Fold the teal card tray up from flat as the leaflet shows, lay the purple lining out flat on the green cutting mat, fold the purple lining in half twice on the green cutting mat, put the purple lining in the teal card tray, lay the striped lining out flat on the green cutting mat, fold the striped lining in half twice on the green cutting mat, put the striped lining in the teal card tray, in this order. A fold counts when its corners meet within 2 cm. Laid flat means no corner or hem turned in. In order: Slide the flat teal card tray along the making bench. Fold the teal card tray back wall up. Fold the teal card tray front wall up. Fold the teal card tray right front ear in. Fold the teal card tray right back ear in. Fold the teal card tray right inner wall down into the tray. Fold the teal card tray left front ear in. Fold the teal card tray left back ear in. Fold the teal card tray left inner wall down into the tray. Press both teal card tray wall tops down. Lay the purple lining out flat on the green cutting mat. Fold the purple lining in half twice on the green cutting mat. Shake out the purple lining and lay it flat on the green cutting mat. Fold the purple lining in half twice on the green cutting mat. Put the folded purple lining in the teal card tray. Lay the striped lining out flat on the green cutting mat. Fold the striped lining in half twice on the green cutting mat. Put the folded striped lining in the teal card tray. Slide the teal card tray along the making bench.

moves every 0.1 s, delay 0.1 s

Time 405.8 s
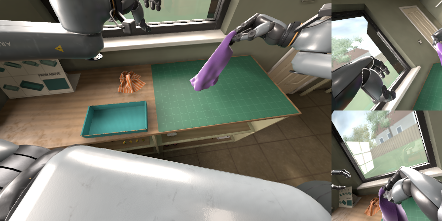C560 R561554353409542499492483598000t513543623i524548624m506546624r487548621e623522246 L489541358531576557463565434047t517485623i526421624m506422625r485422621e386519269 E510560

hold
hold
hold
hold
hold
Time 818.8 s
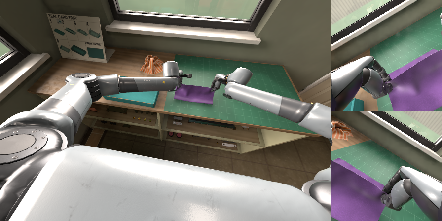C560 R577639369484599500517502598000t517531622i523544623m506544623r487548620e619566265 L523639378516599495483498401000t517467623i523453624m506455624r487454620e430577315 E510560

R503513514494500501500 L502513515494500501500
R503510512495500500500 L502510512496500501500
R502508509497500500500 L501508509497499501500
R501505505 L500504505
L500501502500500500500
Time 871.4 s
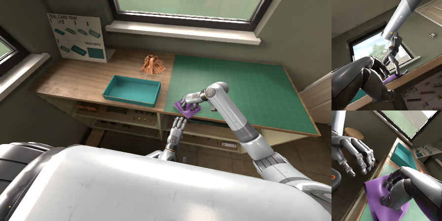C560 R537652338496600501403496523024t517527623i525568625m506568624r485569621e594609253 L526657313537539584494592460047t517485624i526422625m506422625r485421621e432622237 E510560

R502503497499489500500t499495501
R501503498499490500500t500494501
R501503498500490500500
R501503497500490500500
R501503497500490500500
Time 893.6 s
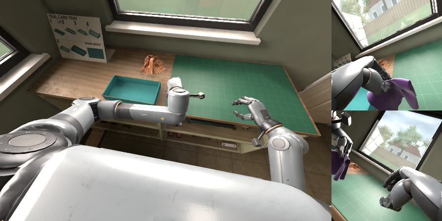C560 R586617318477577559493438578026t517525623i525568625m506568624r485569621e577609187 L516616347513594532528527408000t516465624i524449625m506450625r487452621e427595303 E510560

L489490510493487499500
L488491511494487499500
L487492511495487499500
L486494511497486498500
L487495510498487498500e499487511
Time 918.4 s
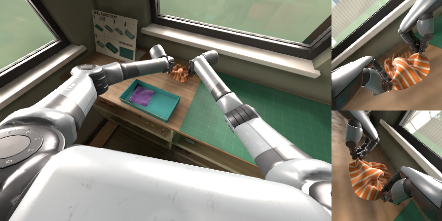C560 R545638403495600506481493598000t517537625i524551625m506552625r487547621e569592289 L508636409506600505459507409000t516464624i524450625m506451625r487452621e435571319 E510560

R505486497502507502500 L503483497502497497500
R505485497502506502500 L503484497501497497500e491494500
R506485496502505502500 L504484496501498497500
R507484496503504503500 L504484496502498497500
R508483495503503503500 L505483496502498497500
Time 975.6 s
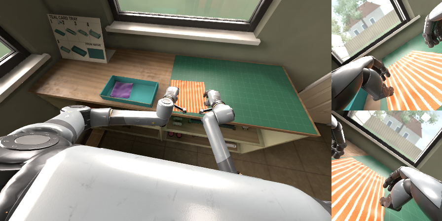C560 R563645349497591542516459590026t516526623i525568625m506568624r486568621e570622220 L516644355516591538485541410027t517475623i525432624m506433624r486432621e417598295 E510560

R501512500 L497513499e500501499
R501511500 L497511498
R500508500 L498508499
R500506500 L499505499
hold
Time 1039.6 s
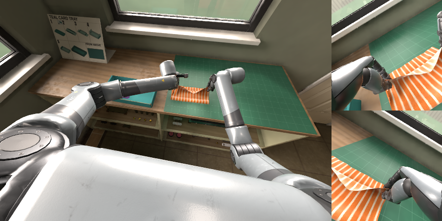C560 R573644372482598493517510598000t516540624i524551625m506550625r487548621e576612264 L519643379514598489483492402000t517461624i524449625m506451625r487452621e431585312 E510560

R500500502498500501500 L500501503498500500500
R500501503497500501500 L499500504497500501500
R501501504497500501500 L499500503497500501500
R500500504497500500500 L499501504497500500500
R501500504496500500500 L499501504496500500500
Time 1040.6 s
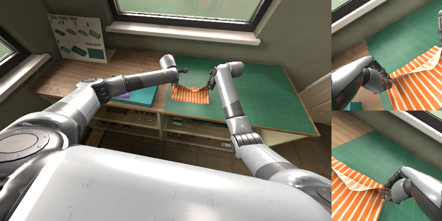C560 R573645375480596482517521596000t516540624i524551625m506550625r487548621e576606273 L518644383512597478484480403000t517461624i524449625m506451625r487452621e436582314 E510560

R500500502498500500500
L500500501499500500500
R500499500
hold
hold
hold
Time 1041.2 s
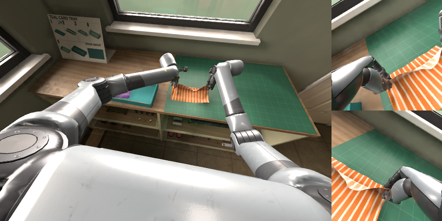C560 R573645376480596481517523596000t516540624i524551625m506550625r487548621e576605274 L518645383512596476484478404000t517461624i524449625m506451625r487452621e437582315 E510560

hold
hold
R500500500
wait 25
R500500500
R500501501 L499500501
R501502501 L499501502
R501503501 L500503502
R501504502 L500504502
R501504503 L499504503
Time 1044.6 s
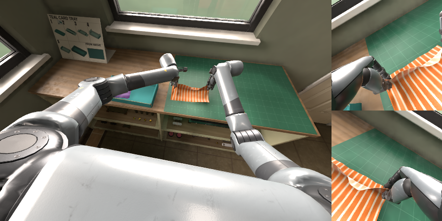C560 R573646376480596481517523596000t516540624i524551625m506550625r487548621e576605274 L518645384512596476484478404000t517461624i524448625m506451625r487452621e438582315 E510560

R501504502499500501500 L500504503
R501505502 L500504502
R501504502 L500504502499500501500
R501504502 L499504502
R501504503 L499503502
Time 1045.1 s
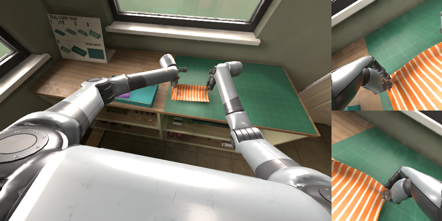C560 R574649378479596480516524596000t516540624i524551625m506550625r487548621e575604276 L518648385512596475484477404000t517461624i524448625m506451625r487452621e440582315 E510560

R501504503 L499504502
R501504502 L500504502
R501503502 L500504502
R501502501499500500500 L500503502
R501502501
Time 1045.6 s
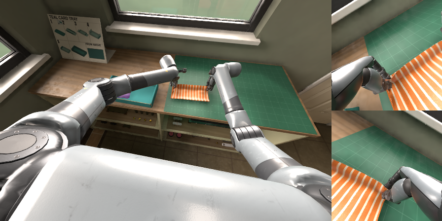C560 R574651379479596479516524596000t516540624i524551625m506550625r487548621e575603277 L518650387512596475484477404000t517461624i524448625m506451625r487452621e441583315 E510560

L500501501
hold
hold
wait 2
L499500500499500500500
hold
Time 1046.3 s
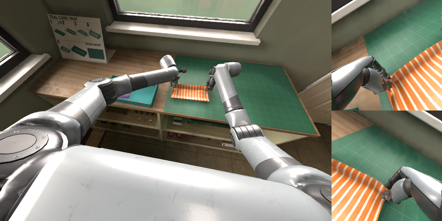C560 R575651379479595479516525595000t516540624i524551625m506550625r487548621e575602278 L518650387512596475484477404000t517461624i524448625m506451625r487452621e442583315 E510560

L500499500
hold
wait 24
R499498499 L500498499501500500500
R499497498501501500500 L500497498
R500496497502501500500 L499496497501500499500
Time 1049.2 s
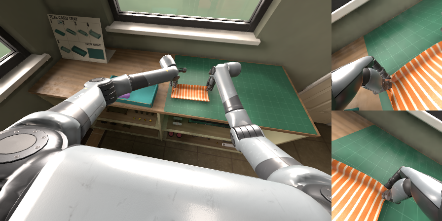C560 R574651379479595479516525595000t516540624i524551625m506550625r487548621e575602278 L518650387512596475484477404000t517461624i524448625m506451625r487452621e442583315 E510560

R500495497502500499500 L500495497502500499500e492497501
R500495497 L500495497
R499495497502500500500 L500495497502500500500
R499494497502500500500 L500495496
R499495496502500500500 L500495496502500500500
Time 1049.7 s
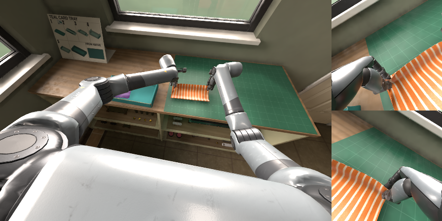C560 R574648378480596482517521596000t516540624i524551625m506550625r487548621e576605275 L517647385512597478484480403000t517461624i524448625m506451625r487452621e438582315 E510560

R499495496 L499495496
R499496496502500500500 L499497496501500499500
R500497495 L500497495502500499500
R500497494501500499500 L500497494
R499496495502500499500 L499497494501500500500
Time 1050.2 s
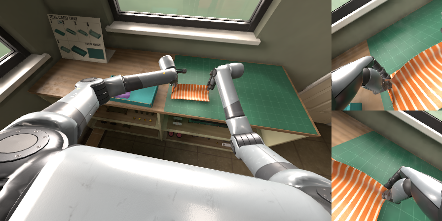C560 R574646376480597485517518597000t516540624i524551625m506550625r487548621e576607271 L517645383513597481484483403000t517461624i524448625m506451625r487452621e435582314 E510560

R498498495 L499497495501500500500
R498498495501500500500 L499497495502500500500
R499497495501500500500 L500497495
R499497495501500500500 L499498495501500500500
R500498496 L500498497
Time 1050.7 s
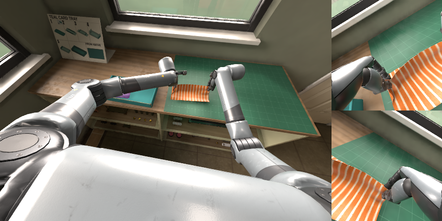C560 R573644373481597488518515597000t516540624i524551625m506550625r487548621e576610268 L517644380513598484484486402000t517461624i524448625m506451625r487452621e432583313 E510560

L500499498
hold
hold
hold
hold
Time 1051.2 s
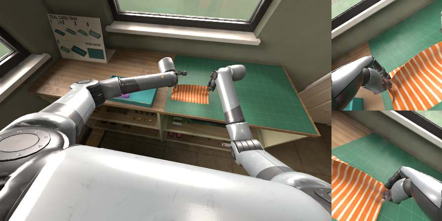C560 R573644372481597489518515597000t516540624i524551625m506550625r487548621e576610267 L517643380513598484484486402000t517461624i524448625m506451625r487452621e431583313 E510560

L500500500
R500501501 L500501501
R500502502 L500502501499500500500
R500503502499499500500 L500504502
R500504502498500500500 L500504503498500500500
R500504503498500501500 L500505503498500500500
R500505503498500501500 L500505503498500500500
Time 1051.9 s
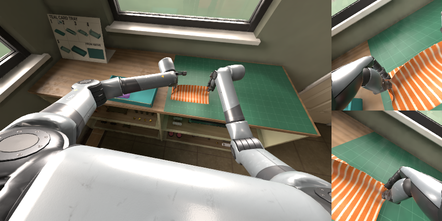C560 R573645373481597487517516597000t516540624i524551625m506550625r487548621e576609268 L517645380513598482484484403000t517461624i524448625m506451625r487452621e432583313 E510560

R500505502498500500500 L500505503498500501500
R500505502498500500500 L501504503498500501500
R500504503498500501500 L500505502498500500500
R500505503497500501500 L500505503498500500500
R500505503 L500505503498500500500
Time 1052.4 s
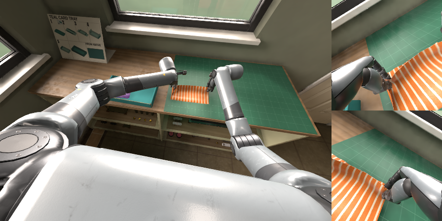C560 R573648374479596483517521596000t516540624i524551625m506550625r487548621e576608271 L517647382512597478484480403000t517461624i524448625m506451625r487452621e435583314 E510560

R500504503498500500500 L500505503498500500500
R501504502498500500500 L500504502498500501500
R500503501 L500502502
L501501501499500500500
R500500500
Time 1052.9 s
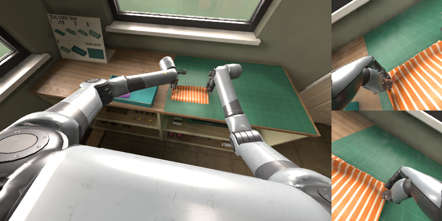C560 R574650375479596479517524596000t516540624i524551625m506550625r487548621e575606274 L517650383512596475484477404000t517461624i524448625m506451625r487452621e438583314 E510560

L500500500
hold
hold
R500500500499500500500
hold
R500500500500500500500
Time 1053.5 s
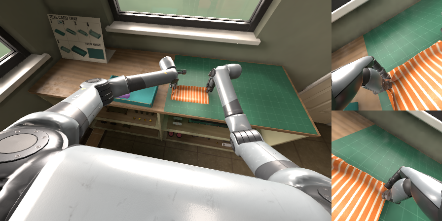C560 R574651375479595479517525595000t516540624i524551625m506550625r487548621e575605274 L517650383512596474484476404000t517461624i524448625m506451625r487452621e439583314 E510560

R500500500t502510496i499492497m500498498r500502500 Lt501490496i499507497m500502498r500498500
R501499501t501498499i501507501m500508500r499507500 L500499501t500502499i500496500m500491500r499493500
R501498502t500485500i502518500m500518500r498522500 L500498502t500515500i502484501m500480500r498475502
R501497503t500480500i502521500m500521500r498523500 L501497503t500518500i502477500m500477500r498473502
R500497503t500482500i502517499m500515499 L501496503t501517500m500484499r498482500
R500496503t500491499m500508499r499508500 L500496503t500508499m500492499r499494498
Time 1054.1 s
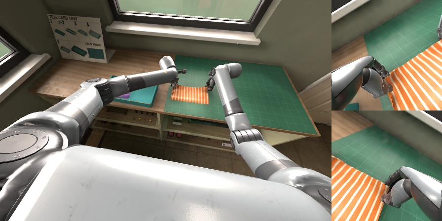C560 R574650376479596479517525595026t517525624i525568625m506569625r485569621e575604275 L517649384512596474484476404027t517475624i525433626m506431625r485428623e439582315 E510560

R501494504t500497500 L500495504t500503500m500497500
R502491505 L500492504
R503488503 L499489504
R504485501 L497484503
R504482499 L495481500
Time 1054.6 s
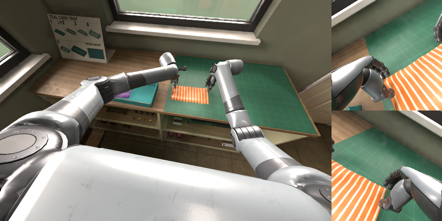C560 R575646378479596479517525595037t516519624i526574625m506573624r485574621e576603277 L517646386512596474484476404038t517481624i526426625m506426625r485426621e440581315 E510560

R504480496 L494479497
R503481493 L493481494e487491502
R503483492 L495483493
R502487492 L496487493
R501492493 L497492494
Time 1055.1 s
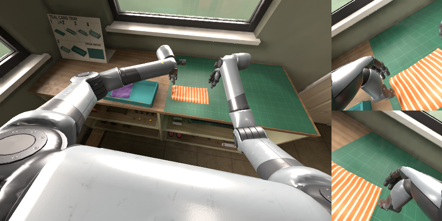C560 R577635376479596479517524596037t516520624i526574625m506573624r485574621e578603276 L514635384512596475485477404038t517481624i526426625m506426625r485426621e433577316 E510560

R500495496 L499496496
hold
hold
L500500500
hold
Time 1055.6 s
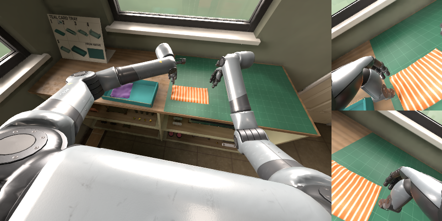C560 R577634374479596479517525595037t516520624i526574625m506573624r485574621e578603275 L514633383512596474484476404038t517481624i526426625m506426625r485426621e432576316 E510560

hold
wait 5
R499501499501499500500t500506500i500495500m500496500r500495500 L501500499502501500500t500494500i499506500m500505500r500505500
R497502499503497500500 L502501498503501500500
R495502499505494501500i500495500m500496500 L503502498505501499500t500498500i500502500m500501500r500505500
R494502498507492501500t500504499i500499500m500499500 L504502498506502499500t500494499i500503499m500502499
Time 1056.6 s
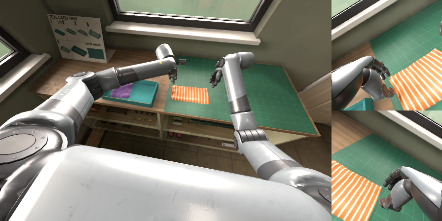C560 R576634374480596480515523596030t517523624i526570625m506571624r485570621e578604274 L514634382512596476484478404030t517477624i526430625m506430625r485429621e431577316 E510560

R493503497509491501500t501507499i500497500m500499500 L505503496508503499500t500499500i500501500m500502500
R492504497509490501500t500501500i500499500m500501500 L506504495509503498500t500499500
R492504498509490502500t500503500i500497500m500499500 L506504496509503498500
R492504498510490502500t500496500i500501500 L506504497509503498500
R492504498510489501500t500497500 L506504496509503498500
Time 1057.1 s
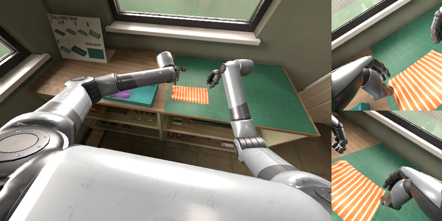C560 R572636374480598492497508600023t517528623i525567625m506569624r485569621e579609268 L517635381513599490479493403026t517474624i525432625m506432625r485432621e428580313 E510560

R492504498510489501500 L506504496509503498500
R492504498509490502500 L506505496510503499500
R492504498509490502500 L506505496510503499500
R492504498510489502500 L506505497509503498500
R491505497510489502500 L506505497509503498500e497508494
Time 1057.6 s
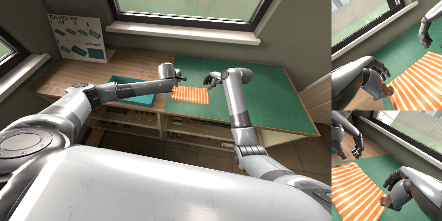C560 R568638373478597506478489597026t517526623i525568625m506568624r485569621e579612262 L520638380516599507473511404026t517474624i525432625m506432625r485432621e426585310 E510560

R491504498509490501500 L505505496509503498500
R492504498509490501500 L505505496509503498500
R492504498510489502500 L505505496509503498500
R492505498510489502500 L505506496509502498500
R493507498509490501500 L505508497509502499500
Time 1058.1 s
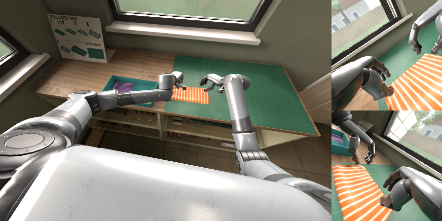C560 R563641372473594518459471587026t517526623i525568625m506568624r485569621e580614257 L523640379520595522468528409026t517474624i525432625m506432625r485432621e425590306 E510560

R494509498509490501500 L504510498508502499500
R495512498506493501500 L502512499
R497514499503496501500 L501513499501501499500
R498515500 L501514499
R499514500 L500512500
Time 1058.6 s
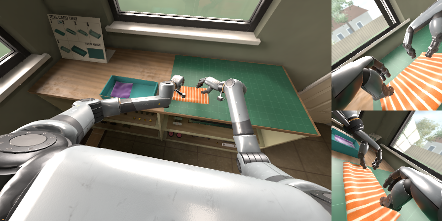C560 R560646372468591526448460575026t517526623i525568625m506568624r485569621e581614256 L525645378522592532466538414026t517475624i525432625m506432625r485432621e427596302 E510560

R499509500 L500506500
hold
hold
hold
L500501500
R500501500
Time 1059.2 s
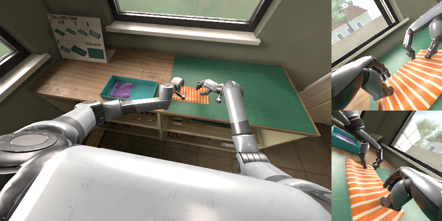C560 R560650372468591526448460575026t517526623i525568625m506568624r485569621e580614256 L525649378523592532466538414026t517475624i525432625m506432625r485432621e428598301 E510560

R499502500 L501502500
R499502500 L501502501
R499502501 L500502501
R499502501 L500501500
L501502500
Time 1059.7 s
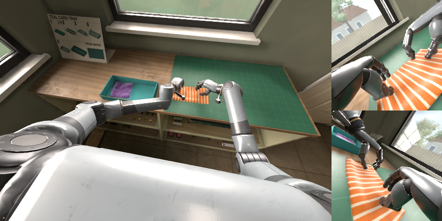C560 R560651372468591526448460575025t517526623i525568625m506568624r485569621e580614256 L525650378522592532466538414026t517475624i525432625m506432625r485432621e428598301 E510560

Rt500499501 L501502501
R500502500 L500502501
hold
hold
Rt500497500
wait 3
Rt499497501 L501502501
R499503500t499496501
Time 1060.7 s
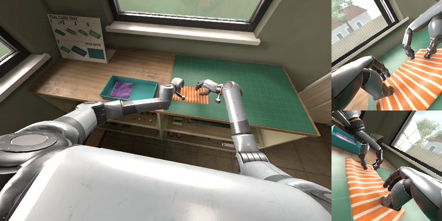C560 R560651373468591526448460575025t517527623i525568625m506568624r485569621e580614257 L526650378523592532466538414026t517474624i525432625m506432625r485432621e429599301 E510560

hold
R500503499500501500500 L500502502500501500500
R500503498 L500502503500502500500t500502500
R499503497500501501500t500496501 L500502503
R499503496500502501500 L501502503500502500500
